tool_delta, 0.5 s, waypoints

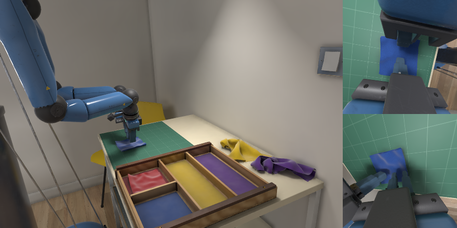R -217 436 1019, -12 96 27, 39 29 -87, 16. L -244 445 1079, 15 93 -35, -92 0 -40, 0. Base. Camera 1286, -2 31 95, 100 7 0

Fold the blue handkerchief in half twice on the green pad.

R501518518505498495508 L494499510500502499500 B500499500
